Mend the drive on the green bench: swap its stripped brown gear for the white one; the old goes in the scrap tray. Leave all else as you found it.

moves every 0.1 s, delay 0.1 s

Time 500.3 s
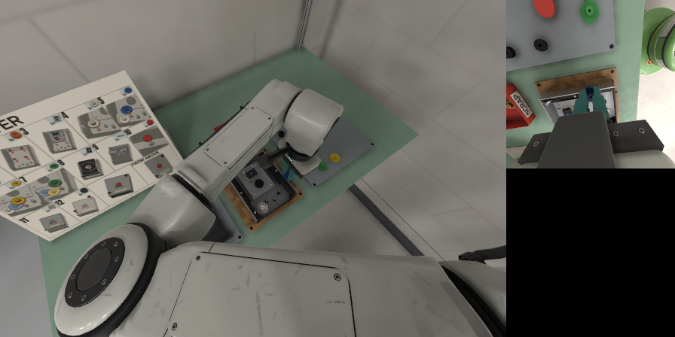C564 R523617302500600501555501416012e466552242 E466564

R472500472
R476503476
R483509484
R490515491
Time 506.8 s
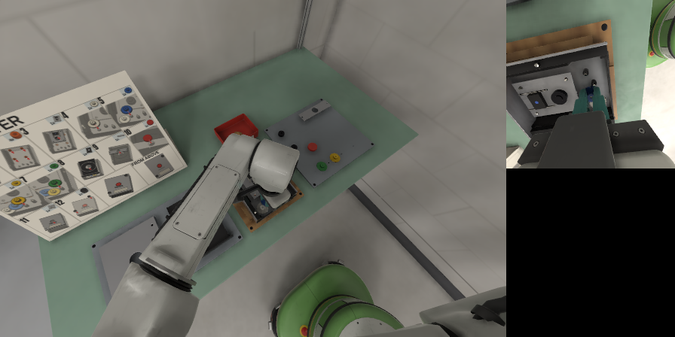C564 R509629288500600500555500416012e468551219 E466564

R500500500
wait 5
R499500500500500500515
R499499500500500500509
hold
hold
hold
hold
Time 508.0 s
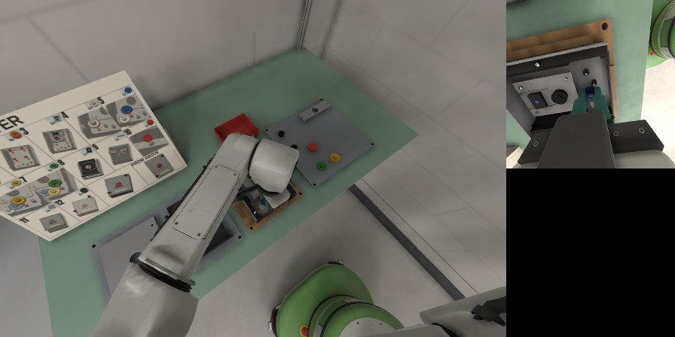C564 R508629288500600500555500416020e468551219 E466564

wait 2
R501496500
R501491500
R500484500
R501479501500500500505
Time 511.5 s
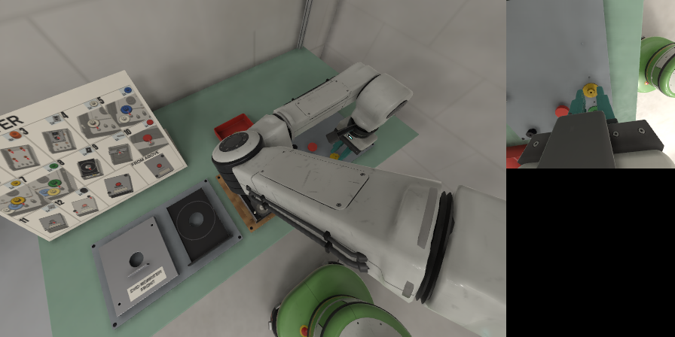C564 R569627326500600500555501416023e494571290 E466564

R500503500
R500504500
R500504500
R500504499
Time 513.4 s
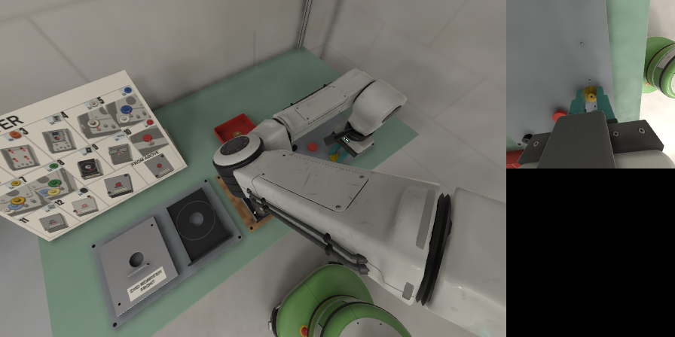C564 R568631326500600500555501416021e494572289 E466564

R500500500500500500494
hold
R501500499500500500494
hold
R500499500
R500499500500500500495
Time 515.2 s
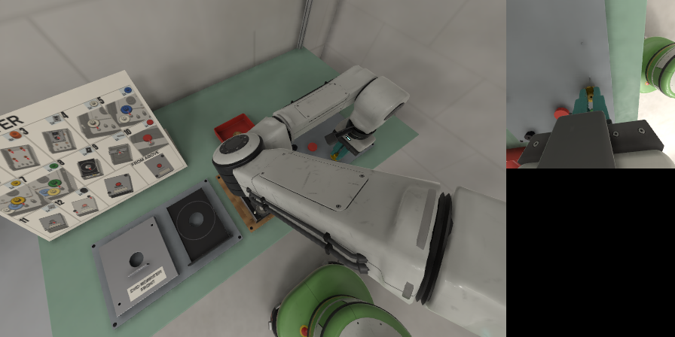C564 R568628326500600500555500416012e494572289 E466564

R496472496
R488472490
R476480482e478487482
R465491476
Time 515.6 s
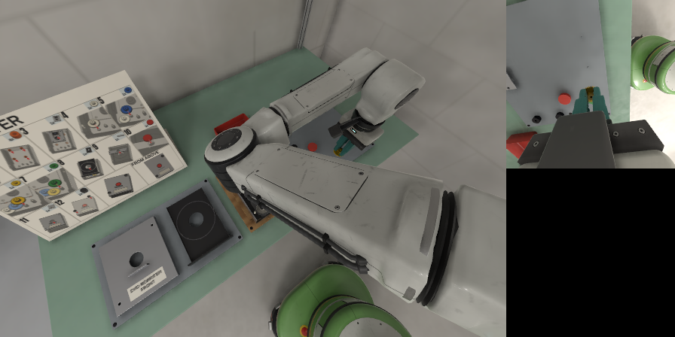C564 R565617323500600501555501416012e491568290 E466564

R459498473
R459500472
R459499471
R459499470
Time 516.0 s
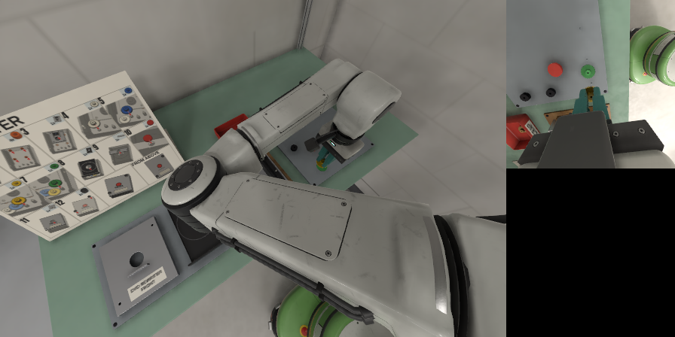C564 R548616312500600501555501416012e479564273 E466564

R460499472
R461500474
R461500474
R461500473
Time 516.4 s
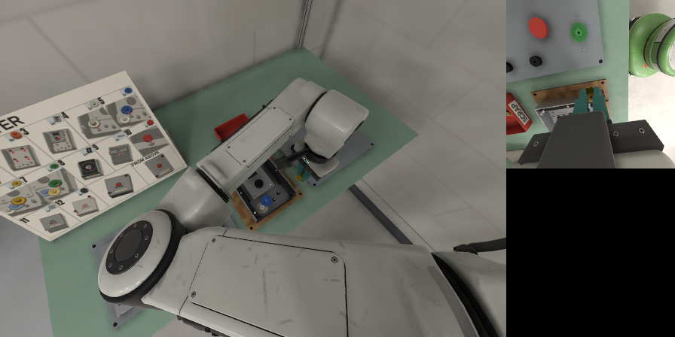C564 R532616301500600501555501416012e469559250 E466564

R464499476
R469500480
R478508485e499488470
R486516489
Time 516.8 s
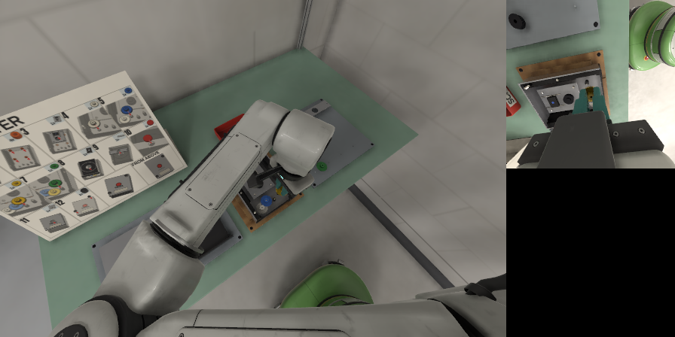C564 R518616291500600500555500416012e466551229 E466564

R493518495
R498516498
R500513500
R500508500
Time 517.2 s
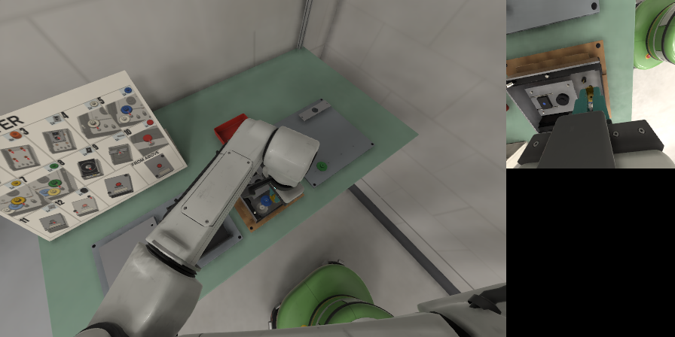C564 R515623289500600500555500416012e467551223 E466564

R500504500
hold
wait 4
R499500500
hold
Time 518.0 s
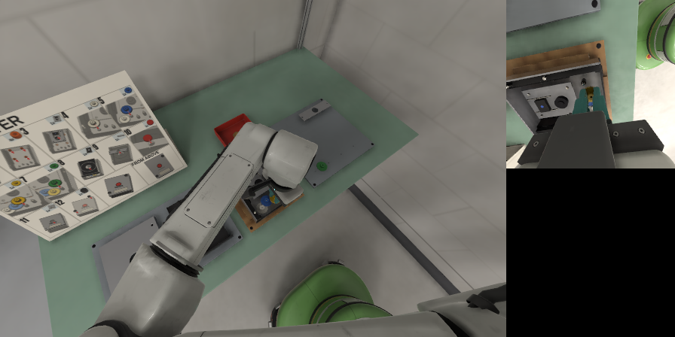C564 R515625289500600500555500416012e467552223 E466564

R499501500
hold
R499501500
hold
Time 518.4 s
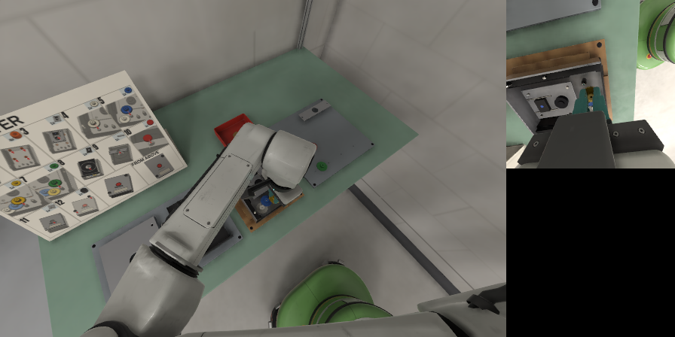C564 R515625289500600500555500416012e467552223 E466564

hold
R500500500
R500501500
hold
R501501500
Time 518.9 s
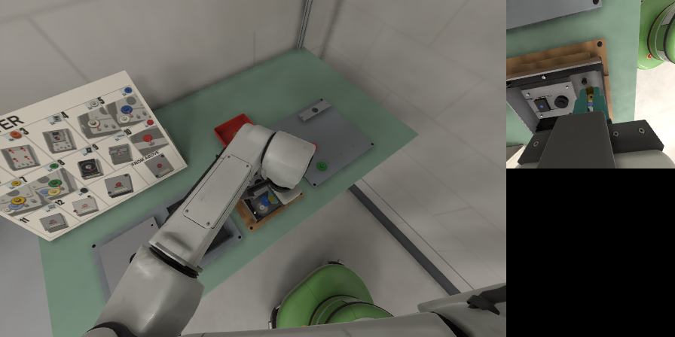C564 R514626289500600500555500416012e468552223 E466564

hold
hold
R500500500
R500501500
hold
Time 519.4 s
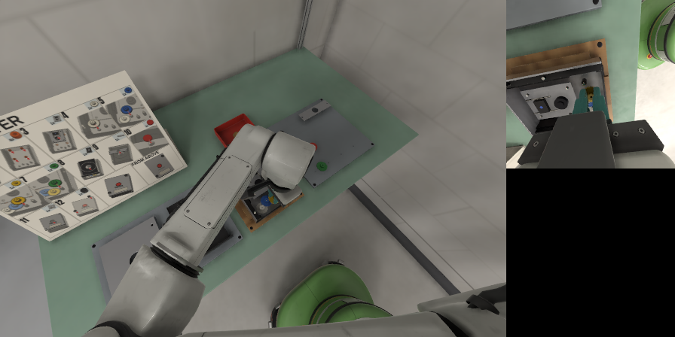C564 R514626289500600500555500416012e468553223 E466564

hold
R499501500
R500501500
R500502500
hold
R499502500
hold
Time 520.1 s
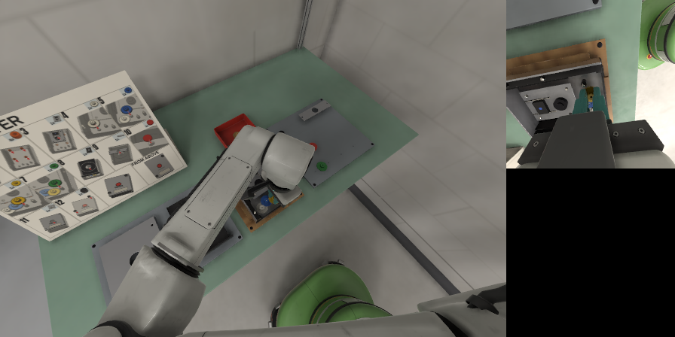C564 R515627289500600500555500416012e468553223 E466564

R500502500
R500502500
hold
R500501500
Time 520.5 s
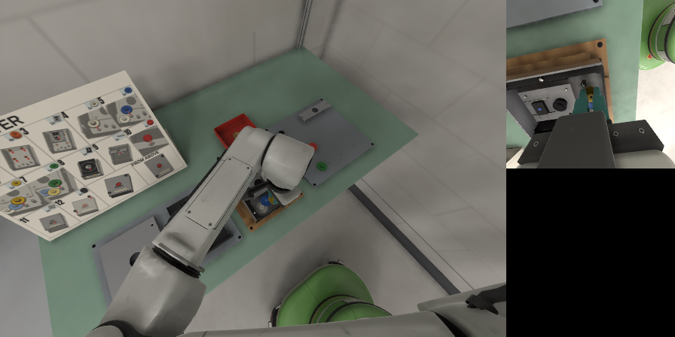C564 R514628289500600500555500416012e468553223 E466564

hold
R500501500
R500501500
R500502500
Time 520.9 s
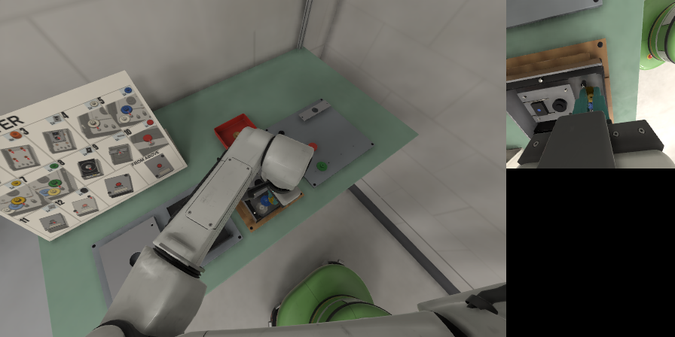C564 R514628289500600500555500416012e468554223 E466564

hold
R500501500
R500502500
hold
R500500500
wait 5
R500500500500500500514
R500500500500500500509
hold
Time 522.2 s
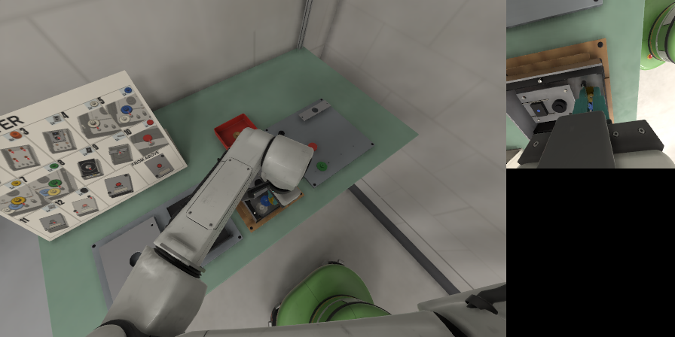C564 R514628289500600500555500416012e468554223 E466564

hold
hold
hold
hold
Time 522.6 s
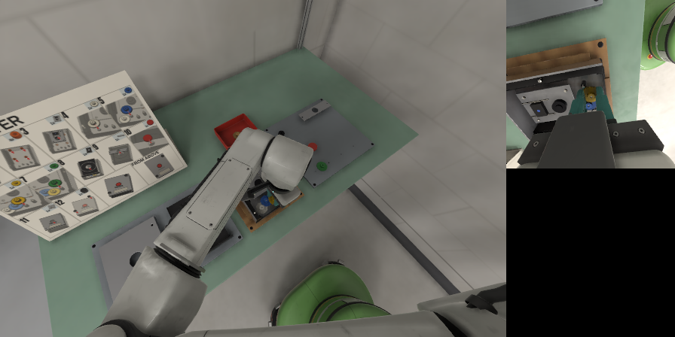C564 R514629289500600500555500416021e468554223 E466564

R500499500
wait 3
R500496500
R500491500
R501485499
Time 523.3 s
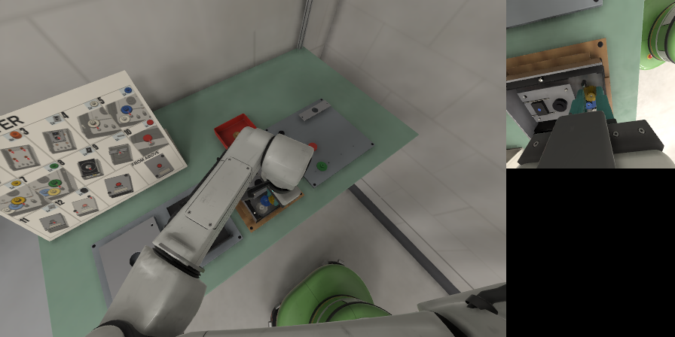C564 R514627289500600500555500416021e468553223 E466564

R502481499500500500505
R508478504
R516479510
R526487517
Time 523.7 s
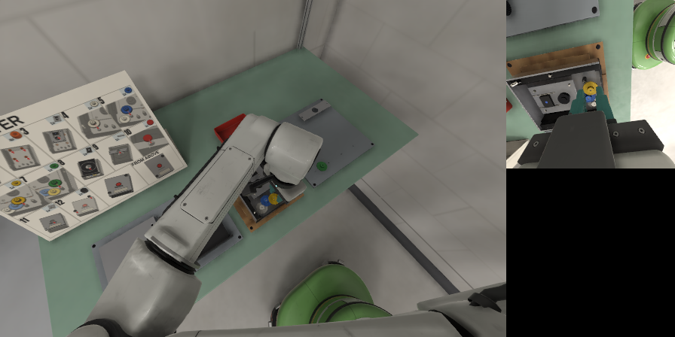C564 R517619290500600501555501416021e467550224 E466564

R532496523
R536500526500500500497
R537501526
R538501526
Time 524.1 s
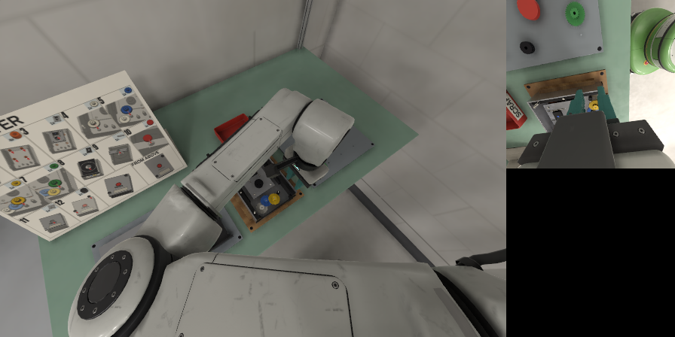C564 R530617299500600500555500416026e467556242 E466564

R539501527500500500507
R537501526
R534501524
R530501521
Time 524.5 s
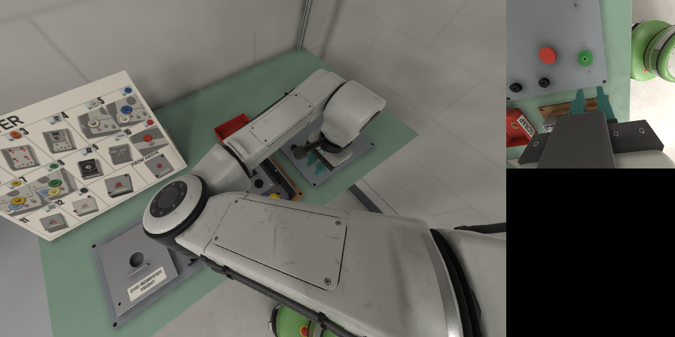C564 R545618310500600500555500416023e475563264 E466564

R526503519
R518509513
R511514508
R505516503
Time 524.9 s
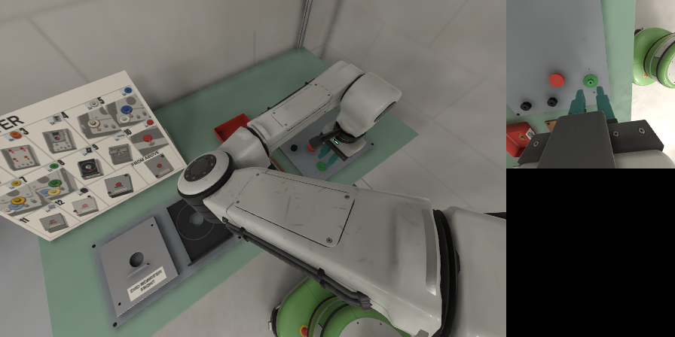C564 R555621317499600500555500416023e482567277 E466564

R502515501
R500511500
R500507499
hold
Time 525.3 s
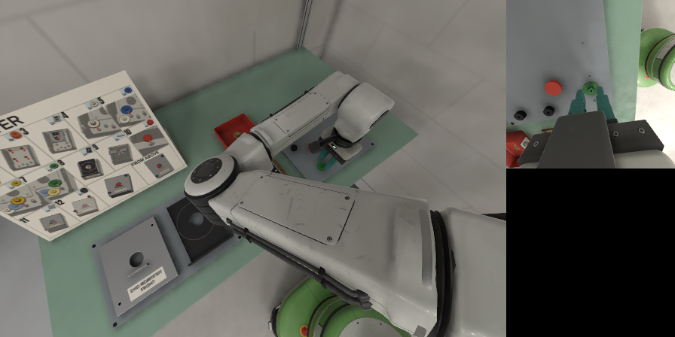C564 R556626318500600500555500416023e484570276 E466564

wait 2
R500500500
R500502501
R501503501
R501504500
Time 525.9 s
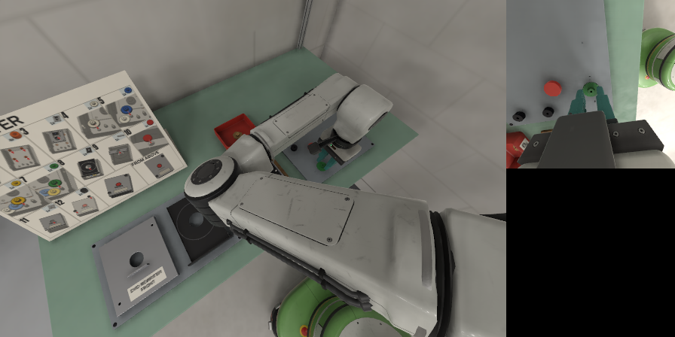C564 R556627318500600500555500416023e484570276 E466564

R500504499
R500503499
R500503500
R500503501
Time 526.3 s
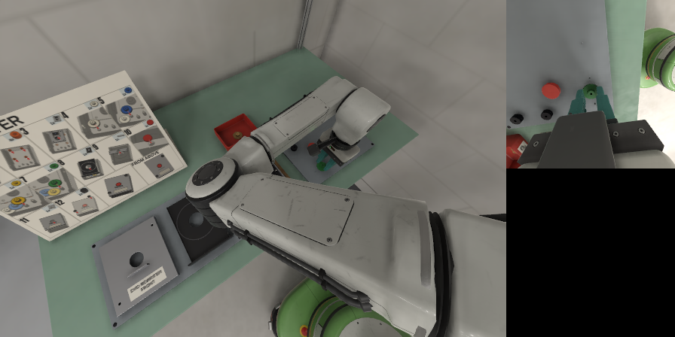C564 R556629317500600500555500416023e484571276 E466564

R500503500
R501502500
hold
R500501500
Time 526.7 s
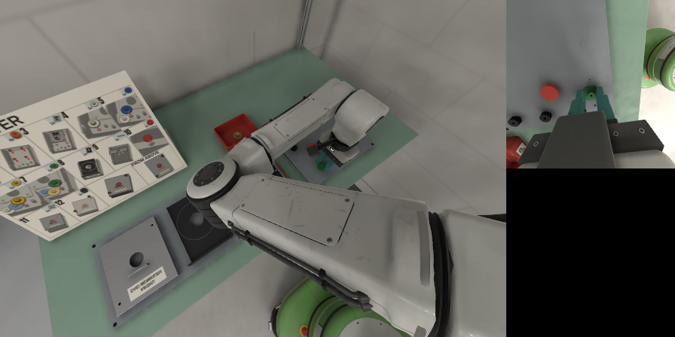C564 R556630318500600500555500416023e485572275 E466564

hold
R500501500
R501501500
R501501500
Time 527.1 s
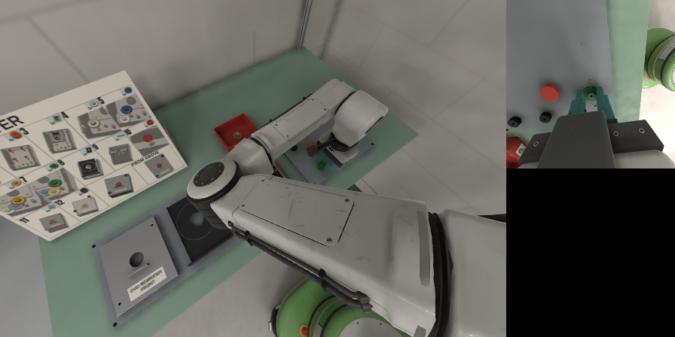C564 R556630318500600500555500416023e485572275 E466564

hold
hold
R500500500500500500494
hold
R500500500500500500494
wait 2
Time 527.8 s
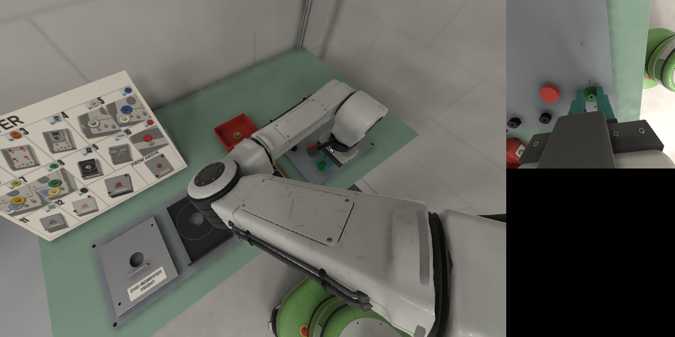C564 R556631318500600500555500416023e485572275 E466564

R500500500500500500494
hold
R500500500500500500495
hold
